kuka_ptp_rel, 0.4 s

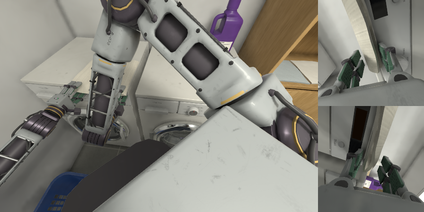R joints 121 -6 -143 115 66 -106 71, 531 -153 0, 70 -70 -12, 9 -8 99, 50. L joints 48 41 -64 101 15 -11 -46, 690 5 -4, 70 -70 -12, -8 9 -99, 50. Torso joints 192. Camera 86 -45 422, 50 -38 -78, -61 -79 0

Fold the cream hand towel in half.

R: PTP_REL {A1 1.29, A2 1.06, A3 0.44, A4 0.80, A5 0.03, A6 0.49, A7 -1.19}
R: GRIP(20.1)
L: PTP_REL {A1 2.69, A2 0.39, A3 -1.86, A4 0.22, A5 1.93, A6 -1.05, A7 0.38}
L: GRIP(27.7)
